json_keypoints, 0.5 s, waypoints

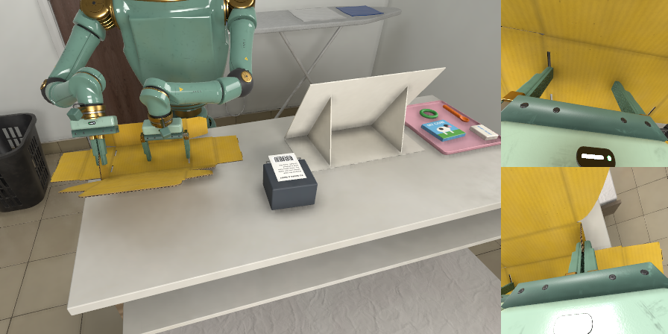R 579 -203 852, 46 3 -89, 7 -100 0, 3. L 496 -33 795, 0 0 -100, 0 -100 0, 110. Base. Camera 1351 127 1400, -78 9 -62, 12 99 -1
{"right": {"points": [523.1, -206.9, 958.0, 577.7, -191.8, 851.6, 579.3, -214.5, 851.6]}, "left": {"points": [495.5, -33.2, 914.9, 495.4, -98.1, 794.9, 495.8, 31.8, 794.9]}, "base": [0.0, 0.0, 0.000]}

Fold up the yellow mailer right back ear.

{"right": {"points": [515.1, -207.8, 954.5, 571.3, -191.3, 849.1, 573.1, -215.3, 849.0]}, "left": {"points": [495.8, -31.9, 904.4, 496.0, -96.9, 784.4, 495.3, 33.1, 784.4]}, "base": [-0.1, 0.2, 0.000]}
